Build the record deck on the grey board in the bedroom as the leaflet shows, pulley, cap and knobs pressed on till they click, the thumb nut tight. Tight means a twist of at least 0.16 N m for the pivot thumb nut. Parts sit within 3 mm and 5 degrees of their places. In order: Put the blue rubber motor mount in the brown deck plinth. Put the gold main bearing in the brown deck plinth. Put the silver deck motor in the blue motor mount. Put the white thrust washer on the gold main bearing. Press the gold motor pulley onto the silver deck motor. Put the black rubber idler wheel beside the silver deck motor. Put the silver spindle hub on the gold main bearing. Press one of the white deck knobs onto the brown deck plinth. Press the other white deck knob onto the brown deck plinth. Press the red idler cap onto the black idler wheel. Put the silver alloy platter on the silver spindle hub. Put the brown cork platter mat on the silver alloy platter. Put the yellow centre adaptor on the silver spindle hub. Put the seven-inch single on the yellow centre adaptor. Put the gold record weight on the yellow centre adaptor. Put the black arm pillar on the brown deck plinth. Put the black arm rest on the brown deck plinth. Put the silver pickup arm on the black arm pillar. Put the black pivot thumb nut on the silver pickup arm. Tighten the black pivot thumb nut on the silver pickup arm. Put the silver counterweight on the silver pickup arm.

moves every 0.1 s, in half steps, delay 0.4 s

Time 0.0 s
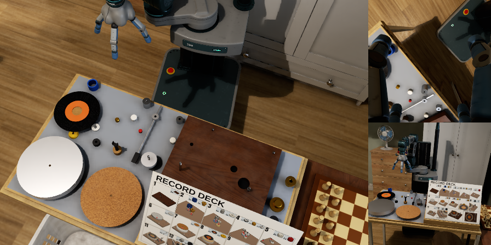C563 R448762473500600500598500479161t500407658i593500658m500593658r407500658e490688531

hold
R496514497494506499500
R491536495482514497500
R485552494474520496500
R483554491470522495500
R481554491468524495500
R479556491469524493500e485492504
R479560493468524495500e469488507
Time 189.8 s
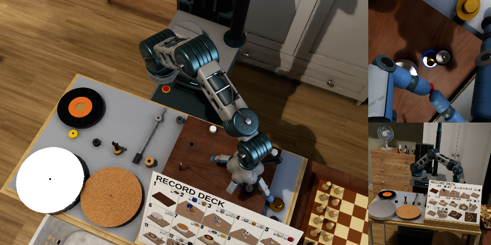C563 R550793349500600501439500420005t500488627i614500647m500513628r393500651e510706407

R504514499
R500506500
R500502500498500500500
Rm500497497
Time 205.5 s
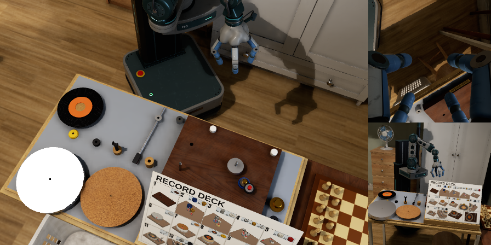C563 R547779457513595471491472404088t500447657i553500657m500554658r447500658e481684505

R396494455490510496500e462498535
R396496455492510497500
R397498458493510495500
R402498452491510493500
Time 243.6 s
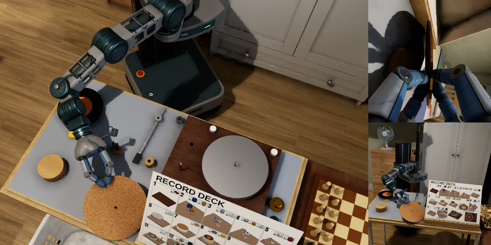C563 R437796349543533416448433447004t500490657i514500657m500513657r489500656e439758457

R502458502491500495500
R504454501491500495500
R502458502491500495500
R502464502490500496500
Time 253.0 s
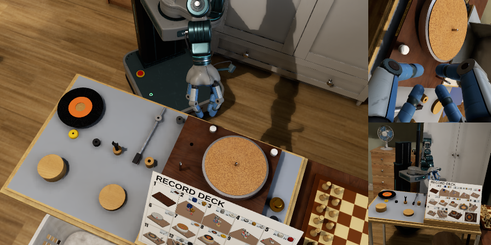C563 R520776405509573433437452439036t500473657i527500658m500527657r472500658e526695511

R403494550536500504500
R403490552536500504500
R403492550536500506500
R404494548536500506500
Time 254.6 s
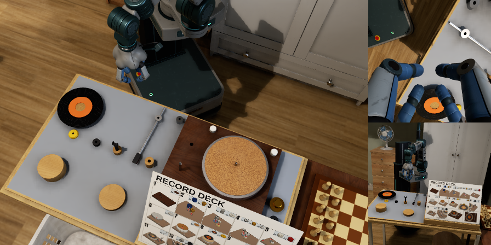C563 R458775440500600500439500421036t500473657i527500658m500527657r472500658e503696495

B538500509
B547500511
B554501513
B560501514
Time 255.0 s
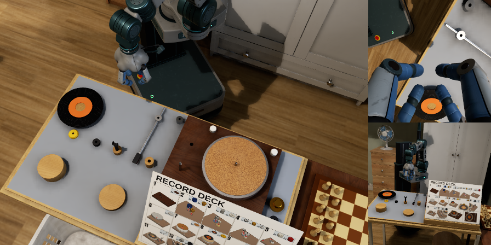C563 R461775436500600499440500420036t500473657i527500658m500527657r472500658e505696492

B564501513
B566501513
B565501514
B562501513
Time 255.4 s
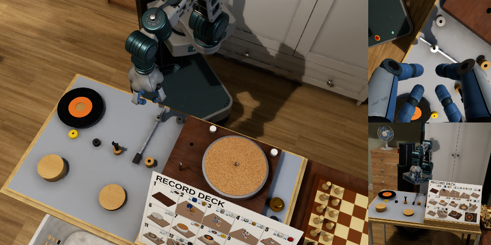C563 R474775416500600500443500418036t500473657i527500658m500527657r472500658e516696475

B557501512
B550501511
B542500508
B532500505
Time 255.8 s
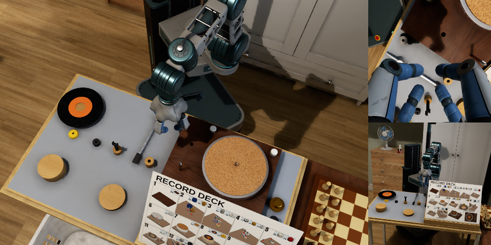C563 R493775390500600500446500416036t500473657i527500658m500527657r472500658e532696451

B521500504
B510500503
B502500496
B499500484
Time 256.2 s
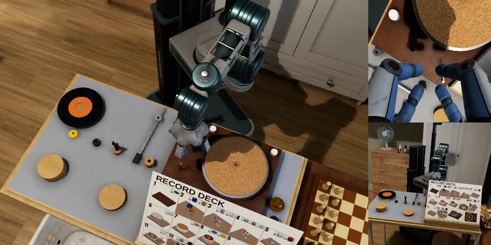C563 R507775372500600500448500414036t500473657i527500658m500527657r472500658e545696433

B499500470
R498500500 B500500457
B500500446
B500500437
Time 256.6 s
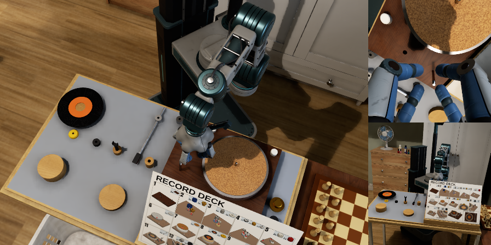C563 R509775368500600500448500414036t500473657i527500658m500527657r472500658e549696428

R498500500 B500500431
R498500500 B500500427
B500500425
B500500425
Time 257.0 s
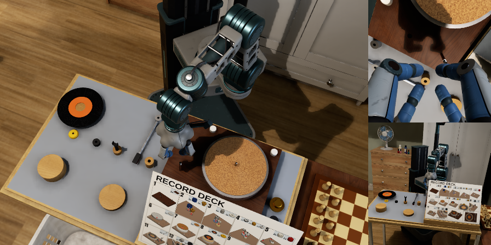C563 R495775371500600500439500421036t500473657i527500658m500527657r472500658e541696426

B500500428
B500500433
B500500441
B500500450
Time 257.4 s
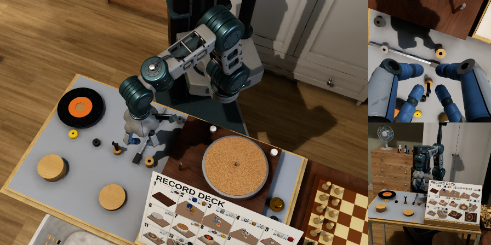C563 R467775383500600500421500438036t500473657i527500658m500527657r472500658e527696424

B500500462
B500500475
R502500498 B500500488
hold
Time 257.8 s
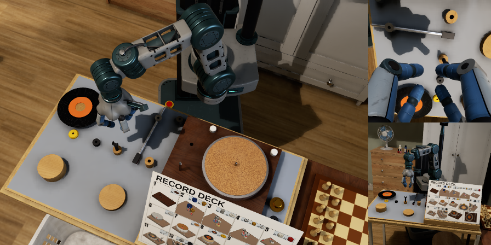C563 R448775396500600500411500455036t500473657i527500658m500527657r472500658e514696425

R502500498
hold
hold
R484500498500496500500t500498500i502500500m500502500r498500500e483488495
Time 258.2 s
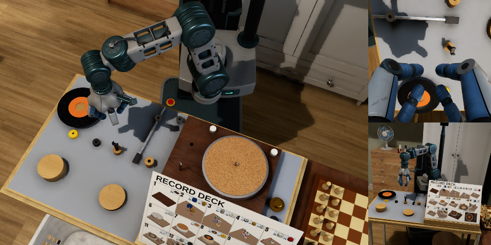C563 R442775402500600500408500461036t500473657i527500658m500527657r472500658e508696427

R467502493500494500500t500486500i514500500m500514500r486500500
R445524491500490500500t500483500i517500500m500517500r483500500
R431548489500486500500
R423558488500484500500
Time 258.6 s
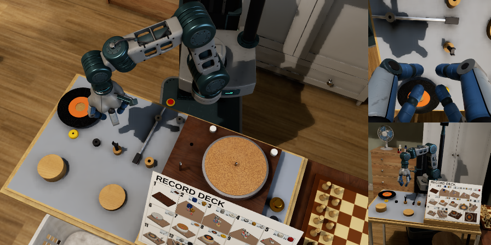C563 R442775401500600500408500460036t500473657i527500658m500527657r472500658e509696427

R419558487500484502500
R417556487500484502500
R415554489498484502500
R419554489498486502500
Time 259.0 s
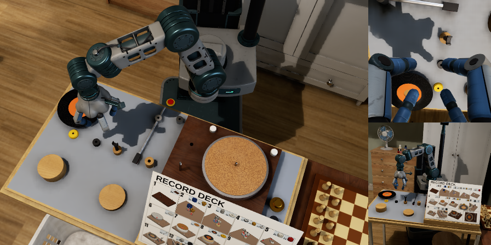C563 R430782399501600500412501453068t500456657i543500658m500543658r457500658e497697424

R429552489500488502500
R445550491500492502500
R458548496
R472540500
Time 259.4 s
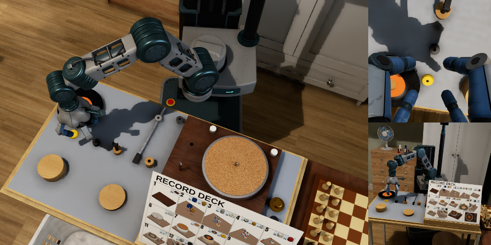C563 R412794397501600500418501443070t500455657i544500658m500545658r455500658e479705420

R482532499
R490520498
R494512497
hold
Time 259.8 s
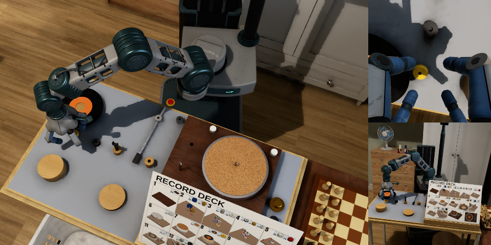C563 R401804395501600500421501439070t500455657i544500658m500545658r455500658e465713418

hold
hold
R502512502e494492499
R503524505e492496499
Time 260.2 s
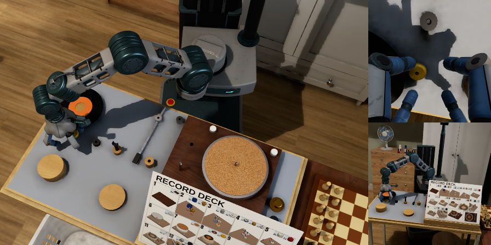C563 R399808395500600500421500439070t500455657i544500658m500545658r455500658e462716418

R504528503
R502524498
R500514498
hold
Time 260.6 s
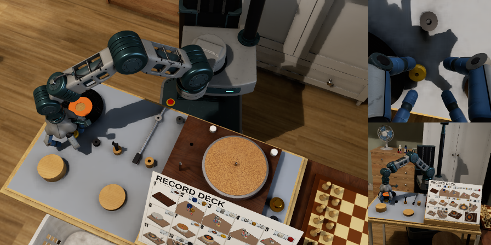C563 R399810395500600500421500439070t500455657i544500658m500545657r455500658e462716418

Rt500512500i488500500m500488500r512500500
hold
Rt500512500m500488500r513500500
R500506502500500500500t500512500i486500499m500488500r514500499
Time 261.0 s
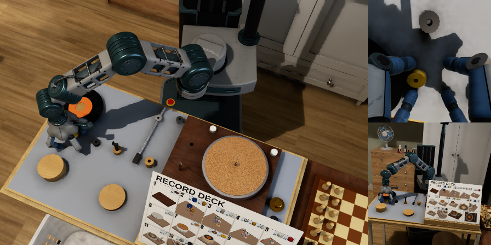C563 R400814395500600500421500439070t500455657i544500657m500545657r455500658e461716417

Rt500502500i485500499m500489500r501500499
Rt500499499i487500499m500495500
Rt500498499i494500500m500495500r499500499
R496504497500506500500t500502499i499500499m500499499r503500499e492496497
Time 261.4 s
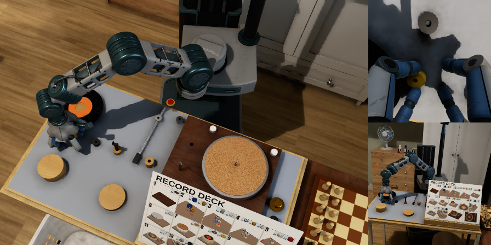C563 R400813395500600500421500439047t500467658i539500658m500533658r465500658e461716417

R491504491500514500500t500507499i497500498m500495498r508500498
R484504483500522500500i495500497m500494497r510500497
R485504479500524500500r509500498
R483504477500524500500
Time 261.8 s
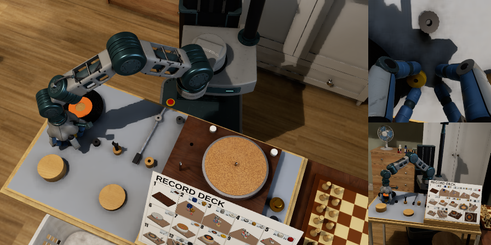C563 R400814395500600500421500439039t500467657i526500658m500525658r465500657e461716417

R483504477498522502500t500506498
R487502482498518502500t500503499r504500499
R494502489t500500499i501500501m500501501r500500499
R497500495t500497500i503500500m500503500r498500499
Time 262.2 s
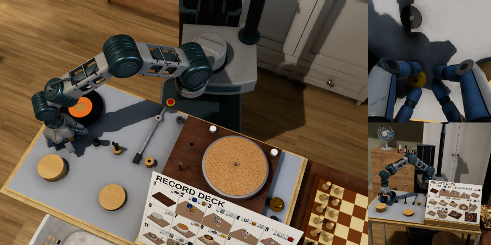C563 R397814392501600501412501452032t500468658i522500655m500520655r466500657e458718416

R498500498t500495501i506500501m500506501r496500500
Rt500489500i515500501m500517501r490500500
Rt500485500i519500502m500521502r485500500
R500500502t500485499m500518501r490500500
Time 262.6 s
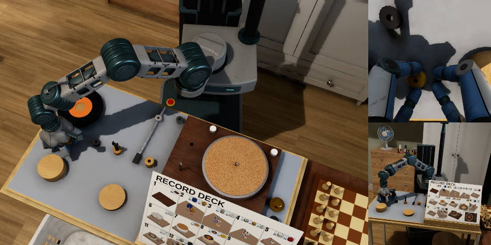C563 R395814390500600500408501461033t500468657i522500655m500519655r465500657e456720415

Rt500489499i510500501m500511501r498500500
Rt500498500i505500501m500506501r503500500
R500500502t500504500
Rt500506501i502500500
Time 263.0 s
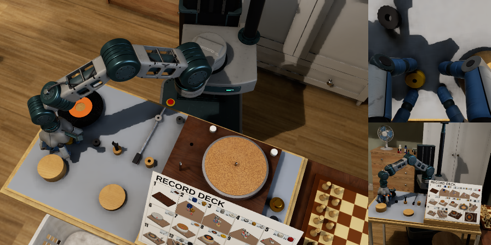C563 R395814389500600500408500461061t500456657i536500657m500536657r454500657e456720415

Rt500505500m500501500
Ri501500500
Rt500501500
R500498500e496488499
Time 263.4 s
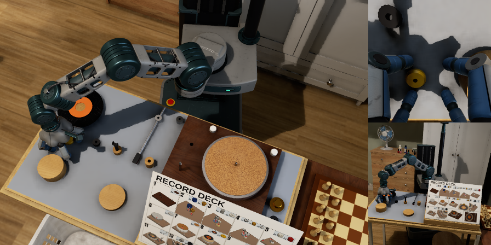C563 R395814389500600500408500461074t500451657i543500657m500543657r455500657e456720415

R500486500e500486500
R500474502
R502480500
hold
R500500500
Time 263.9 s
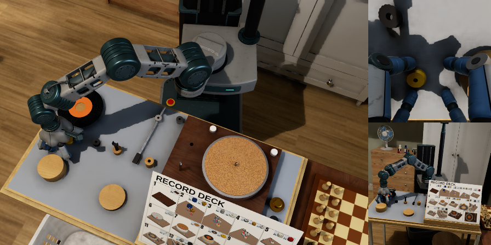C563 R395813390500600500408500461070t500455657i544500657m500544658r455500657e456719415

hold
Ri501500500
Rt500493502i512500503m500507502r488500503
Rt500477504i534500503m500523504r465500503
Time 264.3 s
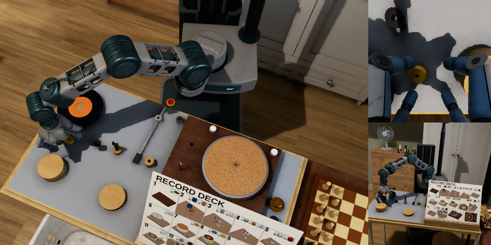C563 R395810390500600500408500461070t500455657i544500657m500544658r455500657e457717415

Rt500461502i564500490m500536502r444500496
Rt500461498i563500483m500538499r434500481
Ri543500483m500531496r457500484
Rt500486497i521500488r478500487
Ri510500493r489500491
Rm500504499r491500493
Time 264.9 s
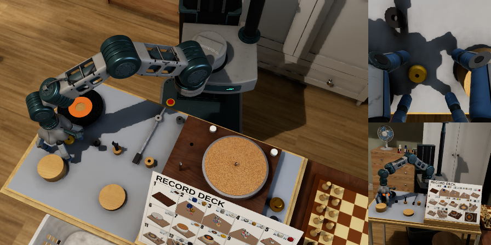C563 R395810390500600500408500461109t500435661i573500661m500562661r427500661e457717415

R500496500t500506500i507500494m500494500r492500493e496492497
R498474502t500512500m500488500e502480502
R498448502t500511500m500488500
R500422502t500511499m500489499
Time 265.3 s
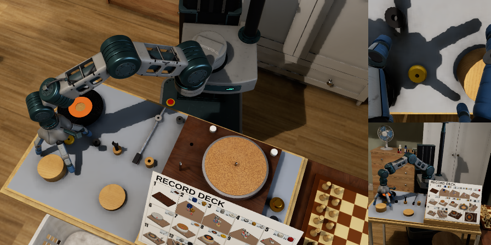C563 R395810390500600500408500461161t500407658i617500644m500592658r384500645e457717415

R500402500t500511500m500489500
R500392500t500511500m500489500
R502394500t500512500m500488500
R503414509500490498500t500511500m500489500
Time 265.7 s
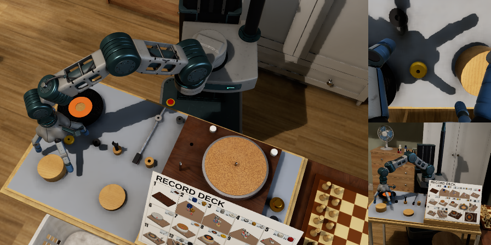C563 R395805390500600500408500461147t500417658i623500638m500583658r376500638e457714416

R506442515500480498500t500511500m500489500
R505484521502472500500t500512500m500488500
R507524521502470500500t500512500m500488500
R505566517500482500500t500512500m500488500
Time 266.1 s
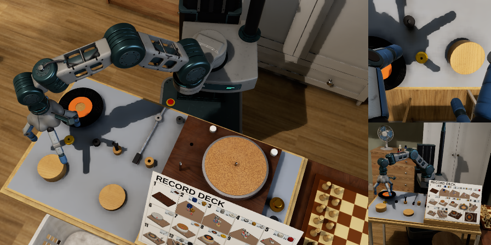C563 R395786390500600499408499461125t500428658i624500638m500572658r376500638e461707418

R500592512500494500500t500512496m500488500
R503600509t500512487m500488491
R507594505t500511480m500488482
R507580505t500511475m500487472
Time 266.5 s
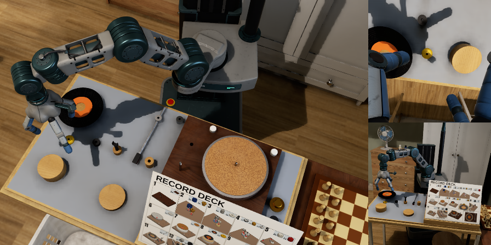C563 R396778394500600500416500445094t500444658i624500638m500557658r376500638e463704420

R504568503t500505495i500500501m500493495r501500501
R502554500t500508496i498500502m500486493r503500503
R500544498t500501498i500500501m500498496r501500500
R500528498t500506492i496500503m500490490r502500502
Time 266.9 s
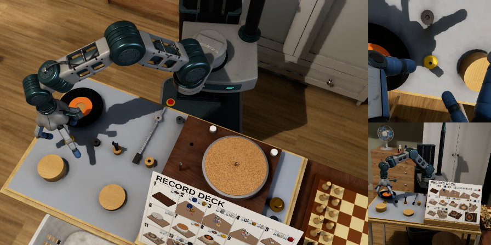C563 R396796396500600500418500443068t500458650i624500638m500545654r376500638e460708419

R500516498t500509490i493500506m500485486r504500503
Rt500498500i501500499m500503500r499500499
Rt500499498m500503496
R500500500t500493501m500512499
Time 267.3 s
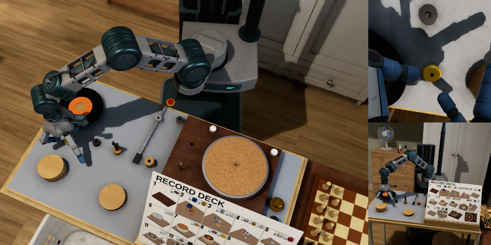C563 R397810396500600500418500443043t500469635i623500639m500530638r377500639e458712418

Rt500497498r498500498
hold
hold
hold
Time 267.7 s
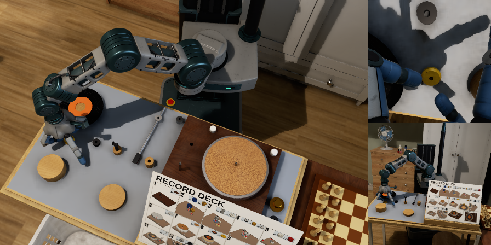C563 R397812396500600500418500443033t500472629i620500641m500524630r379500641e457713418

R500500498
hold
hold
hold
R500512498
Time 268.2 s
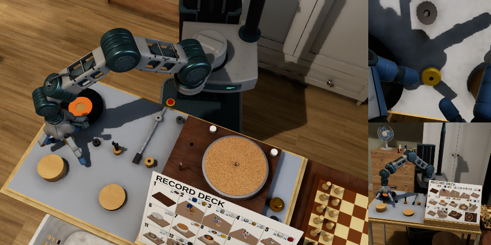C563 R397813396500600500418500443048t500467628i624500638m500534628r376500638e457713418

R499526496
R501534496
R500532498
R502528500
R500524500
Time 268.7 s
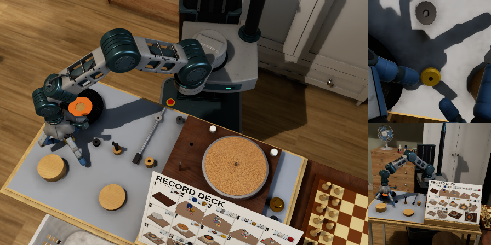C563 R397813396500600500418500443048t500467628i624500638m500534628r376500638e457713417

R502518500
R502516498t500505499m500495499
hold
Rm500495500
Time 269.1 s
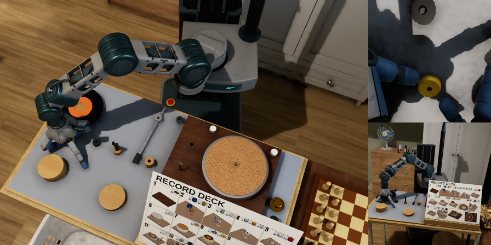C563 R397819395500600500418500443048t500467628i624500638m500534628r376500638e455717417

Rt500505500m500495500
Rt500505500m500495500
Rt500505500m500495500
Rt500505500m500495500
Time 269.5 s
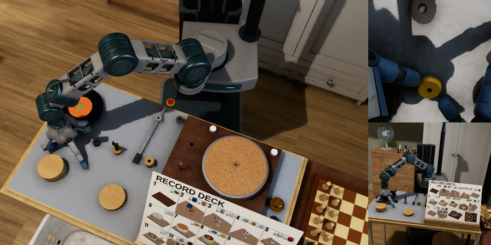C563 R397820395499600499418499443041t500470628i627500635m500531627r373500635e455717417

Rt500505500m500495500
Rt500505500m500495500
Rt500501499m500499499
Rt500502497i494500506m500497496r505500505
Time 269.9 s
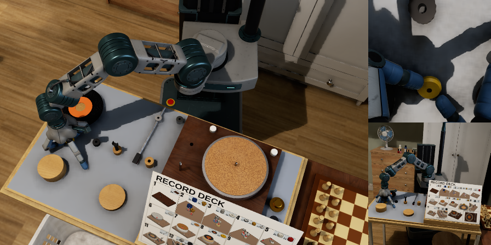C563 R397820395499600499418499443030t500476627i628500634m500525627r373500635e455717417

Rm500496496r506500506
hold
Ri493500507
Ri493500507r507500507
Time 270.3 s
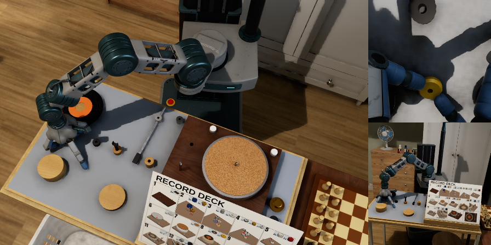C563 R397820395499600499418499443026t500478629i628500634m500523629r373500635e455717417

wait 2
R500500500t500502499m500496498r507500507
R500486500
R500474498i493500507m500497498r507500507
R504464499i493500506r508500506e516490499
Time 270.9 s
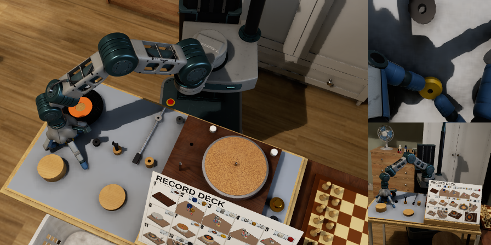C563 R397820395499600499418499443026t500478627i627500635m500523627r373500635e455717417

R506462499i494500505r506500505
R509462497i496500503
R516464499500500498500i497500502r505500504
R527466496t500501499r501500501
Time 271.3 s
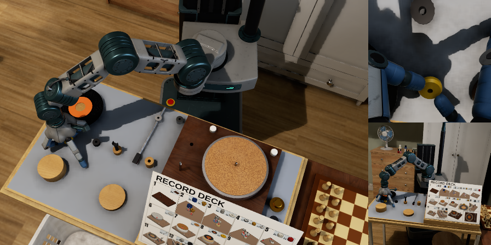C563 R397816395500600500418500443026t500478627i620500641m500523628r380500642e456715417

R550464490i497500502r499500499
R571462483i496500502
R586470479i497500502r497500498
R592480480
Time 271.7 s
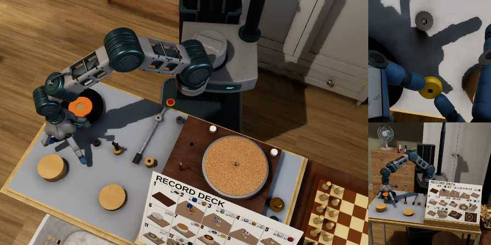C563 R400808395500600500418500443026t500478627i615500646m500523628r386500647e460712417

R592486482
R590484484
R589482486
R589482486
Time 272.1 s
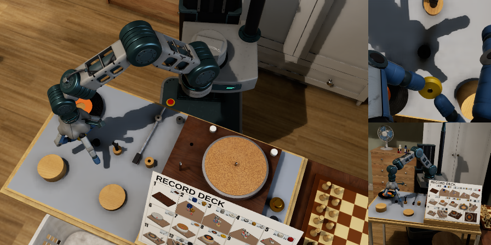C563 R415802391500600500418500443026t500478628i612500648m500523627r384500645e472704416

R590482484
R590484484500500500500
R594484482
R596482481
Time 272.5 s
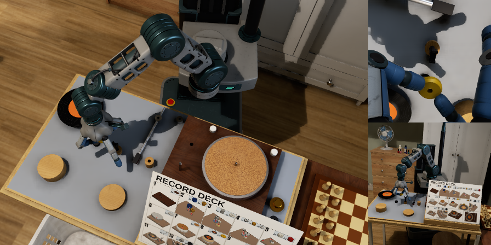C563 R432799388500600500418500443026t500478628i612500648m500523627r383500645e488696416

R594484478
R593486476
R592486478i501500500
R594484478
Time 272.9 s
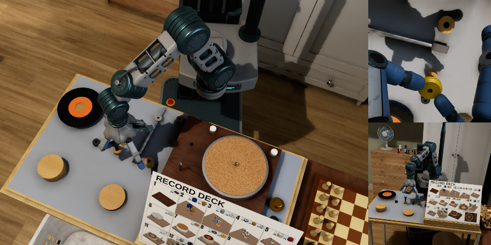C563 R452795384499600499418499443026t500478628i612500648m500523627r383500645e504691417

R595482476
R593482474i502500498
R595480474i505500496
R599478477
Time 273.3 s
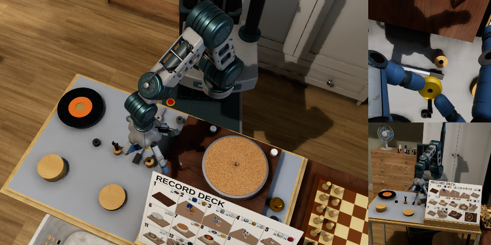C563 R474791379499600500418499443026t500478628i612500648m500523627r383500645e518688420

R600478481i499500500
R598482483
R594484482
R594486482
